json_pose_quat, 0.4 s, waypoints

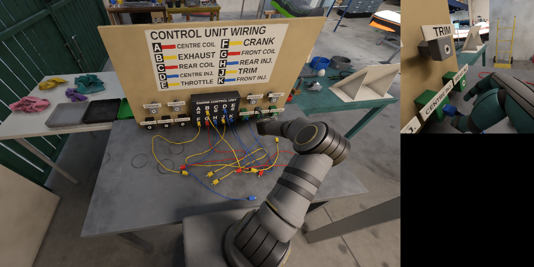R 607 -292 89, 77 3 -64, 4 -100 0, 19, tips 13 17 104, 12 62 105, 5 37 62. Base. Head -8 49. Camera 17 147 706, 65 -9 -75, -14 -99 0
{"arm": {"position": [0.607, -0.292, 0.089], "rotation": [0.008, -0.905, -0.019, -0.424], "gripper": 0.019, "thumb": [0.013, 0.017, 0.104], "index": [0.012, 0.062, 0.105], "middle": [0.005, 0.037, 0.062]}, "base": [0.000, 0.000, 0.000], "head": [-0.141, 0.855]}

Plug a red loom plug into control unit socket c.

{"arm": {"position": [0.538, -0.256, 0.119], "rotation": [0.106, -0.874, -0.222, -0.420], "index": [0.012, 0.061, 0.105]}}
